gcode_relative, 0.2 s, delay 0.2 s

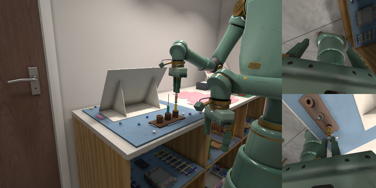R 389 -209 965, 0 0 -100, 20 -98 0, 13. L 334 99 848, 0 0 -100, 0 -100 0, 110. Base. Camera 657 617 1142, -9 -97 -23, -100 10 0

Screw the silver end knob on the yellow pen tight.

T1 G91 G1 X-0.9 Y0.5 Z-0.1 A-0.3 B0.1 C-14.7 S10.1
